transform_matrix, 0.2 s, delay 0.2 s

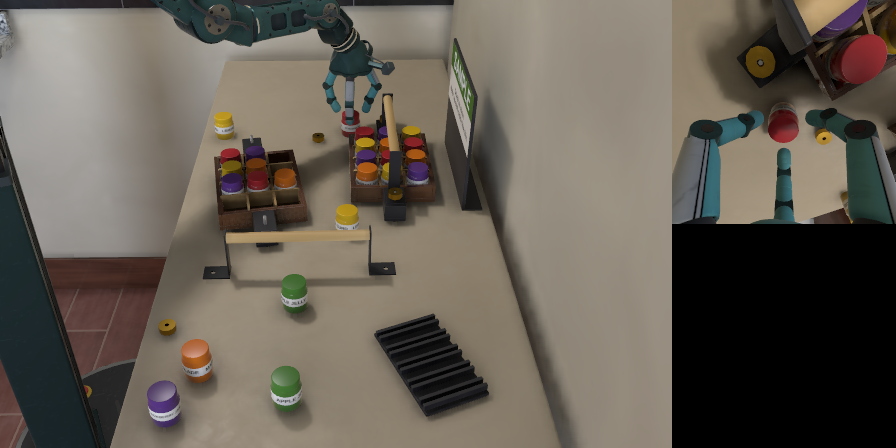R 625 127 900, 0 0 -100, -100 -2 0, 57, tips 0 -36 152, 33 19 152, -31 18 153. Base. Camera -4 -1166 1632, 34 74 -59, 91 -42 -1
matrix: 0.019 -1.000 -0.003 0.625 -1.000 -0.019 -0.001 0.127 0.001 0.003 -1.000 0.900; gripper: 0.057; thumb: 0.000 -0.036 0.152; index: 0.033 0.019 0.152; middle: -0.031 0.018 0.153
base: 0.000 0.000 0.000

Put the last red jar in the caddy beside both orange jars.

matrix: 0.018 -1.000 0.000 0.625 -1.000 -0.018 0.000 0.127 0.000 0.000 -1.000 0.892; gripper: 0.042; thumb: 0.000 -0.028 0.152; index: 0.026 0.016 0.152; middle: -0.023 0.013 0.153
base: 0.000 0.000 0.001
